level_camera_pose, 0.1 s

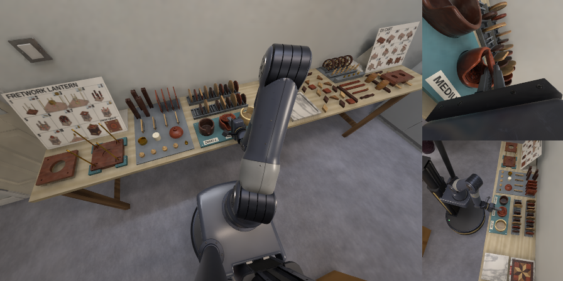R 103 602 521, -30 33 90, -10 -94 31, 8. Base. Head -12 57. Camera 1486, 0 84 54, 100 0 0
R526650380470533590490406531008 B500500500 E500500

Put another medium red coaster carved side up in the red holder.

R526652380470533590490406531000
